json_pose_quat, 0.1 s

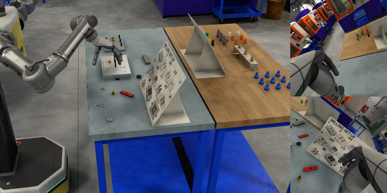R 580 -300 261, 0 0 -100, 100 0 0, 104, tips 9 -10 133, 25 112 135, 7 113 135, -11 113 131. L 708 428 378, 4 3 -100, -87 -50 -5, 16, tips 16 -28 122, 17 -74 124, 7 -47 80, -11 -44 71. Base. Camera 514 -1835 1035, 14 83 -54, 99 -17 0
{"right": {"position": [0.580, -0.300, 0.261], "rotation": [0.001, -0.707, -0.707, 0.000], "gripper": 0.104, "thumb": [0.009, -0.010, 0.133], "index": [0.025, 0.112, 0.135], "middle": [0.007, 0.113, 0.135], "ring": [-0.011, 0.113, 0.131]}, "left": {"position": [0.708, 0.428, 0.378], "rotation": [0.022, -0.865, 0.501, -0.013], "gripper": 0.016, "thumb": [0.016, -0.028, 0.122], "index": [0.017, -0.074, 0.124], "middle": [0.007, -0.047, 0.080], "ring": [-0.011, -0.044, 0.071]}, "base": [0.000, 0.000, 0.000]}

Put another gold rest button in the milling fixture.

{"left": {"position": [0.691, 0.479, 0.335], "rotation": [0.023, -0.865, 0.501, -0.013], "middle": [0.007, -0.047, 0.079], "ring": [-0.011, -0.043, 0.071]}}
